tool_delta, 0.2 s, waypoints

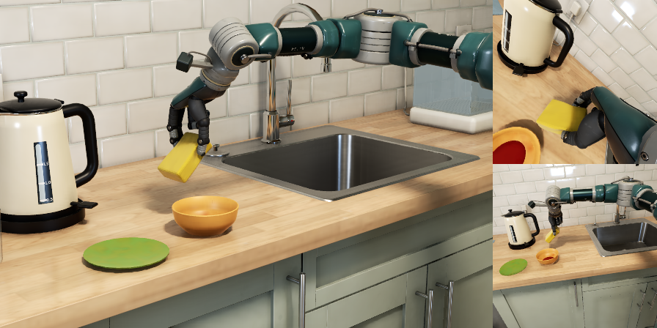R -107 359 1507, 1 100 -4, -72 4 69, 47, tips 18 15 125, 21 76 126, 2 76 124, -10 41 66, -22 39 60. Camera 1397, 0 25 97, 100 0 0

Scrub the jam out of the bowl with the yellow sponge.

R511482493501481494485t500506499i500496500m500498500r500500500l500500500
